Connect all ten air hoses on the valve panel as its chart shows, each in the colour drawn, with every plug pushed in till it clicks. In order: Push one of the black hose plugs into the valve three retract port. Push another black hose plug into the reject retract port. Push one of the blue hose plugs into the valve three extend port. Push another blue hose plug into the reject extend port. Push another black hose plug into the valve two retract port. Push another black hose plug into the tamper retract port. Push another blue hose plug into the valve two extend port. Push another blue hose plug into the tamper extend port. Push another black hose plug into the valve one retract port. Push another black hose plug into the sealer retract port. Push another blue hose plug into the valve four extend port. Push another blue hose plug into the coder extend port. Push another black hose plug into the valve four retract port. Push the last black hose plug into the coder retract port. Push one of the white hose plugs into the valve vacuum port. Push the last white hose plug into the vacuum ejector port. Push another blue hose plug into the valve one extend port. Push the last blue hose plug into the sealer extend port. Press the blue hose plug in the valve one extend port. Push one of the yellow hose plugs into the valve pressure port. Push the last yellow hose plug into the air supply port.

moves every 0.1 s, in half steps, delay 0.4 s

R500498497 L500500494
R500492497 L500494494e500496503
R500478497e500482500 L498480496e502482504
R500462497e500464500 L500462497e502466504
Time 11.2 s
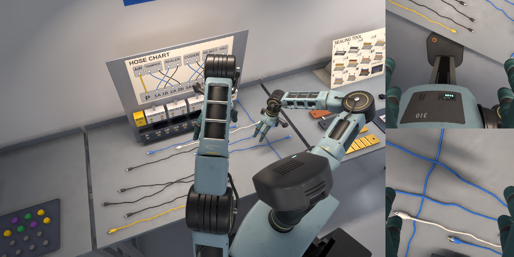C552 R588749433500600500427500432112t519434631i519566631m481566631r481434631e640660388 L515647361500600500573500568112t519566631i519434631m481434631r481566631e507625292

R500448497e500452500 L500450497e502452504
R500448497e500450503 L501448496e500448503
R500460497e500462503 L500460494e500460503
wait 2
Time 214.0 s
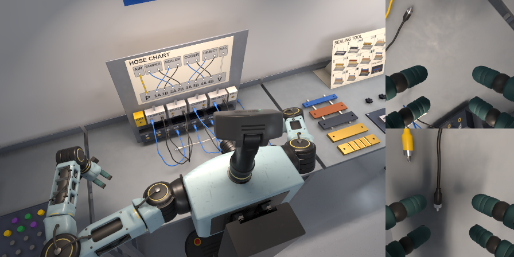C552 R533763381498600500460500592040t519472613i519528613m481528613r481472612e603705412 L400726359508599512415501552040t519528613i519472613m481472612r481528612e416670278

hold
R500514500t500503497i500497497m500497497r500503497
R497530500t500507496i500493496m500493496
R494550500500498503500t500503498i500498498m500498498
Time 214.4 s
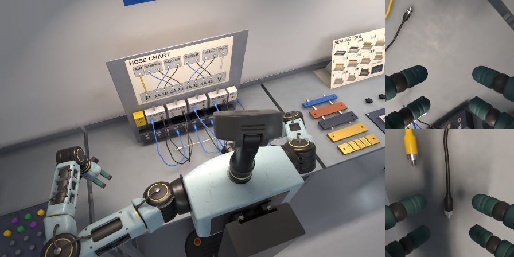C552 R535768377499600500469500595040t519472613i519528613m481528613r481472612e604709410 L400726359508599512415501552040t519528613i519472613m481472612r481528612e416670278

R493562499t500503499i500497499m500497499r500504499
R494560500t500501500i500499499m500499499r500502500
R499554499t500503498i500495497m500495497r500504498
R500542500t500501499i500499499m500499499r500501499
R501534499t500504498i500494497m500494497r500506497
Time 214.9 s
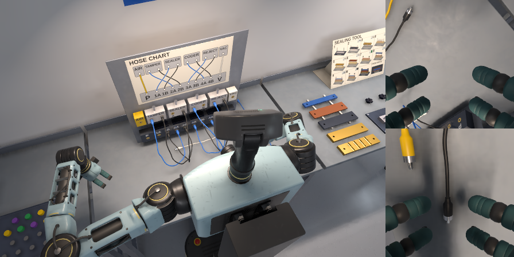C552 R534772377499600499468500595031t519477609i519524610m481524610r481475610e604710410 L400726359508599512415501552040t519528613i519472613m481472612r481528612e416670278

R503522497t500500501i500500501m500500501r500500501
Rt500502500i500496499m500496499r500504499
R503504500t500499501i500502502m500502502r500499502
Rr500498502
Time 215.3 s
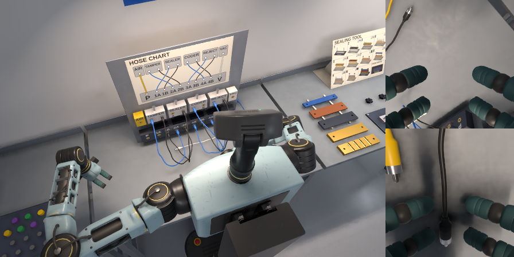C552 R533780377498600500468500595027t519478608i519522608m481522608r481478609e603713408 L400726359508599512415501552040t519528613i519472613m481472612r481528612e416670278

hold
Rt500498502m500504503r500497503
Rt500504501i500496501m500497502r500503502
R503506500
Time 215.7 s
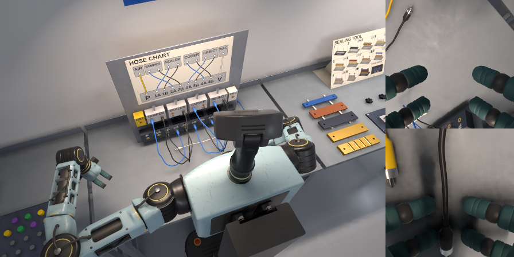C552 R533784377498600500468500595023t519480608i519519608m481519607r481481607e603714407 L400726359508599512415501552040t519528613i519472613m481472612r481528612e416670278

Rt500505500i500495500m500496501r500504501
Rt500505500i500495500m500496501r500504501
Rt500505500i500495500m500496501r500504501
Rt500504501i500496501r500504502
Rt500504501i500496501m500502502r500498502
Rt500504500i500496500m500502501
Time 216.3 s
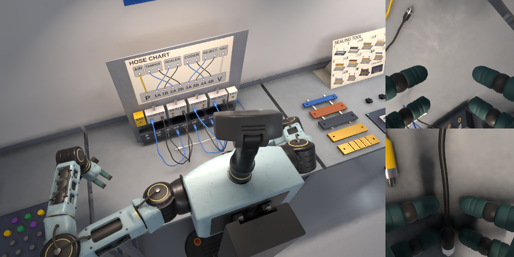C552 R533783377498600500468499595016t519484609i519516609m481516608r481484608e603714407 L400726359508599512415501552040t519528613i519472613m481472612r481528612e416670279

Rt500505500i500495500
Rt500505500i500495500
Rt500500501i500499500r500499501
Rt500503498i500495497m500495498r500505498
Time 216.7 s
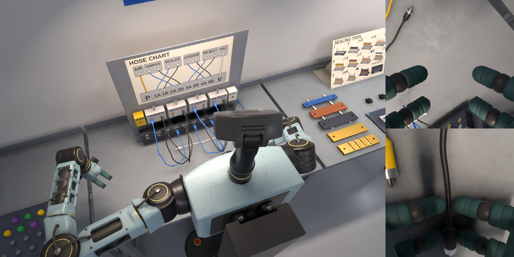C552 R533783377498600500468499595005t519490609i519511609m481513608r481487608e603714407 L400726359508599512415501552040t519528613i519472613m481472612r481528612e416670279

Rt500506495i500490492m500490494r500510494
Rt500508494i500487490m500487492r500513492
hold
hold
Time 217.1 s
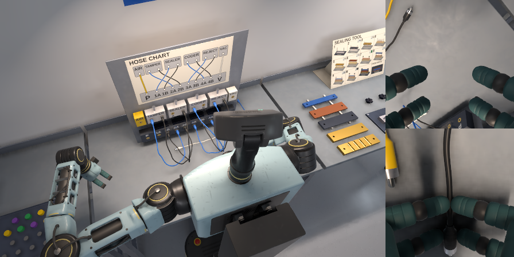C552 R533783377497600500468499595000t519493609i519509609m481515608r481486608e604714407 L400726359508599512415501552040t519528613i519472613m481472612r481528612e416670279

hold
hold
hold
hold
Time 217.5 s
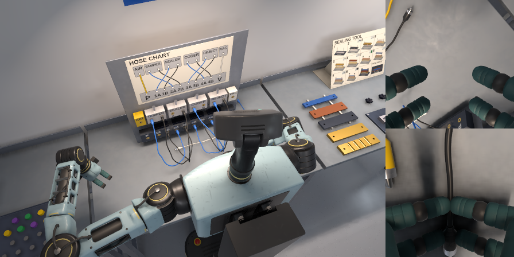C552 R533784377497600500468499595000t519493608i519508608m481512607r481488607e604714407 L400726359508599512415501552040t519528613i519472613m481472612r481528612e416670279

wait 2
R501484499
R503460500
R506428508500498503500
R512404522502494504500e525454520
R517386561503486511500e554426521
R521376605507478517500e580404513
R525368633510474522500t500507495e600392496
R530364640510472525500
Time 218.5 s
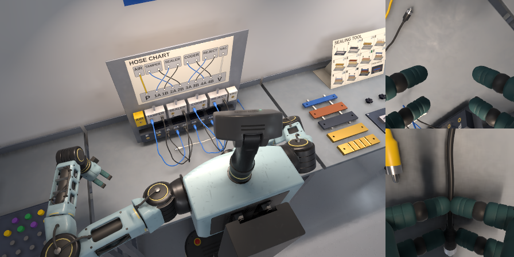C552 R533779378497600500468499595000t519494608i519507608m481512607r481488607e604713408 L400726359508599512415501552040t519528613i519472613m481472612r481528612e416670278

R538362625508472526500
R544362607507472525500
R552362582507472525500
R557362562506472527500
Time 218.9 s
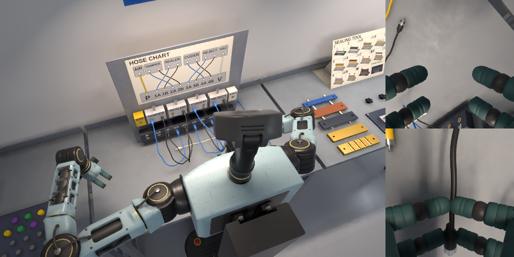C552 R535763388491600501461495592000t519494608i519507608m481512608r481488607e615700410 L400726359508599512415501552040t519528613i519472613m481472612r481528612e416671278

R564362539504472528500
R571366526504472528500
R570384536509468529500
R565412559514462532500
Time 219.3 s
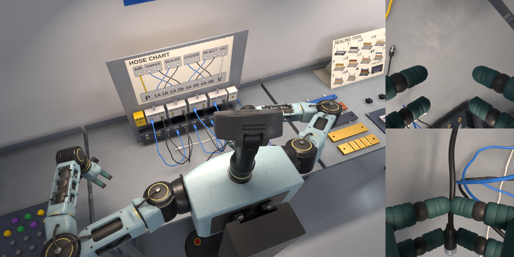C552 R541739409475597503447484584000t519494608i519507608m481512608r481488607e631686403 L400726359508599512415501552040t519528613i519472613m481472612r481528612e416670278

R555468574523454534500
R545524578532450537500
R536578570539448540500
R531612561542448543500
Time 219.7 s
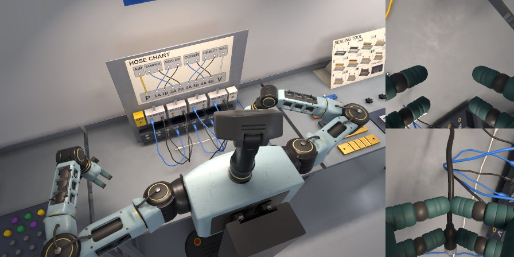C552 R551718415461592501438473574000t519494608i519507608m481512608r481489607e644678389 L400726359508599512415501552040t519528613i519472613m481472612r481528612e416670278

R531632555542448546500
R531642555539448549500
R533648556537446552500
R527650559531444555500m500488492
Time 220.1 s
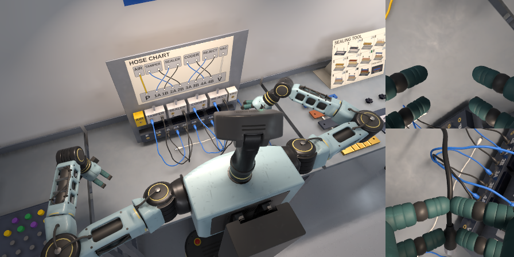C552 R557715426446584500430455555000t519494608i519507608m481512608r481489607e649676380 L400726359508599512415501552040t519528613i519472613m481472612r481528612e416670279

R510646560526444555500
R482636562520446556500
R432604552514460542500e377630589
R387570538508476526500e381618563
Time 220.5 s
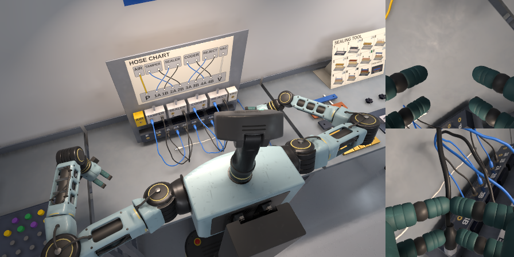C552 R561735435426567496434428521000t519494608i519507608m481512608r481489607e648680381 L400726359508599512415501552040t519528613i519472613m481472612r481528612e416670279

R361538526e398594535
R358520517e412574523
R380508510
R408504506
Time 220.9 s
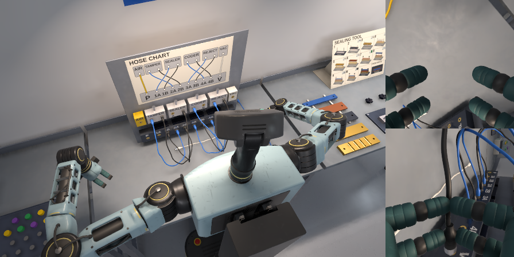C552 R560759446413542475459409492000t519494608i519506607m481512608r481489607e633698398 L400726359508599512415500552040t519528613i519472613m481472612r481528612e416670278

R445500504
hold
hold
hold
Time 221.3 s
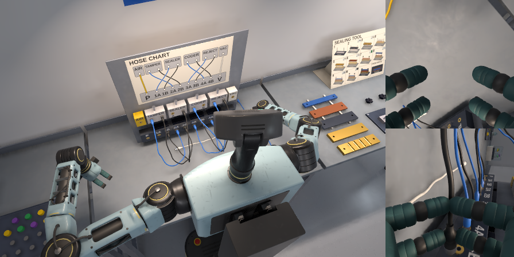C552 R541764449412537471465407488000t519494608i519506607m481512608r481489607e618711403 L400726359508599512415501552040t519528613i519472613m481472612r481528612e416670278

hold
hold
hold
hold
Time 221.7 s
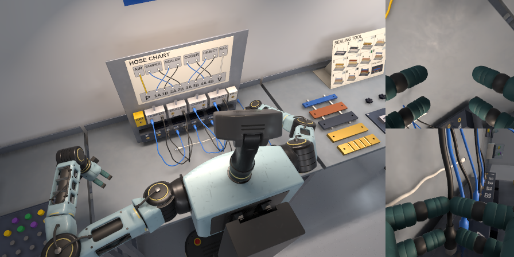C552 R532765450412538472464407488000t519494608i519506607m481512608r481489607e614713404 L400726359508599512415501552040t519528613i519472613m481472612r481528612e416671278

R500500497
hold
hold
R501498499
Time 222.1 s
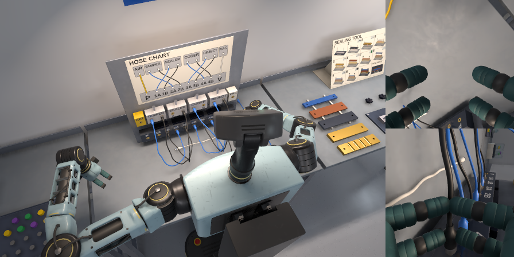C552 R532765450412538472464407488000t519494608i519506607m481512608r481489607e614713404 L400726359508599512415501552040t519528613i519472613m481472612r481528612e416671278

Rm500488491
hold
hold
R501498501
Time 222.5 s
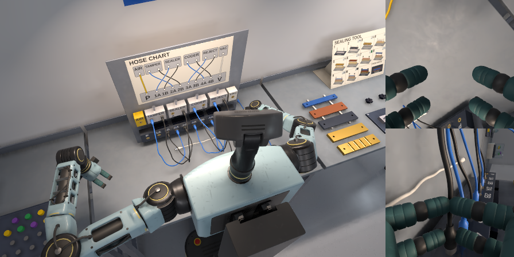C552 R532765450412538472464407488000t519494608i519506607m481512608r481489607e614713404 L400726359508599512415501552040t519528613i519472613m481472612r481528612e416671278

R500498508
R499496516
R495496520
R494496522
R494498522
R495498520
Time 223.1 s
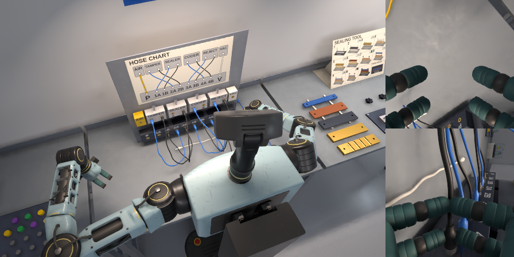C552 R532765450412538472464407489000t519494608i519506607m481512608r481489607e614713404 L400726359508599512415501552040t519528613i519472613m481472612r481528612e416671278

R494498522
R494498524
R494498524t500507495
R494498524
